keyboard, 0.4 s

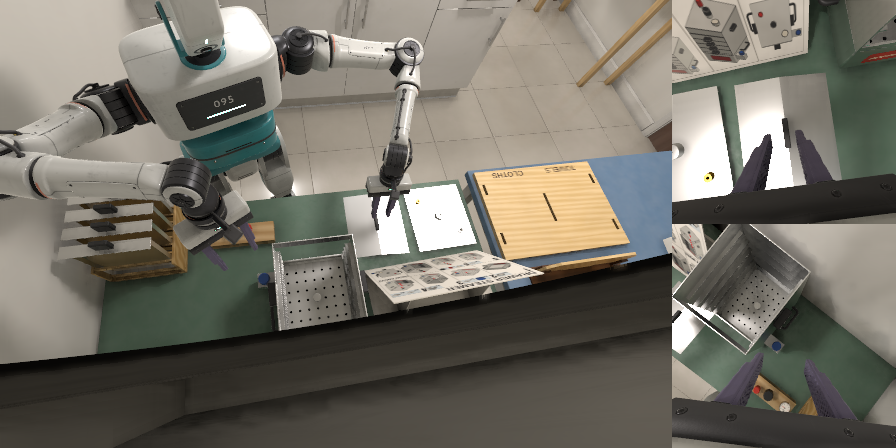R -168 701 214, 11 99 -13, -78 0 -62, 67. L 225 970 452, 3 98 -21, -99 0 -13, 38. Base. Camera 1056, 7 92 39, 100 -8 0

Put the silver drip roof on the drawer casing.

R> x3 L> a1 f3 s2 i1 e1
